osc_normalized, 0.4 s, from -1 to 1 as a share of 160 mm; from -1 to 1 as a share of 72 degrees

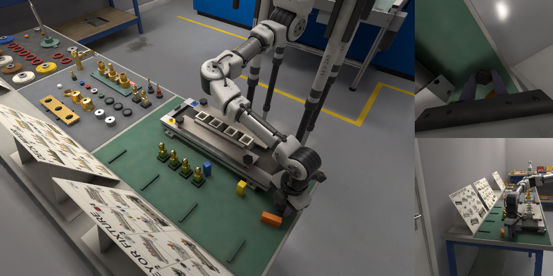R 695 284 19, 0 0 -100, 38 93 0, 32. Base. Camera 1120 324 715, -54 -42 -73, -61 79 0

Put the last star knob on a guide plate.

[-0.006, 0.003, 0.096, 0.000, 0.000, 0.000, 1.00, 0.000, 0.000, 0.000]
